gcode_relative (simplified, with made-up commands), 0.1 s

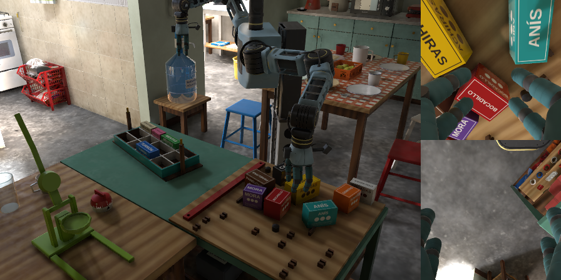R 384 -260 305, 0 0 -100, 0 100 0, 112, tips 19 -66 131, 19 66 131, -19 66 131, -19 -66 131. L -5 713 125, 1 -1 -100, -8 100 -1, 41, tips 19 29 131, 19 -28 131, -19 -28 131, -19 28 131. Base. Camera 257 1709 779, 0 -89 -45, -100 1 -2

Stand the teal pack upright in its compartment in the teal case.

T2 G91 G1 X-14.6 Y10.0 Z-2.1 A0.1 B-0.3 C1.2 S40.3
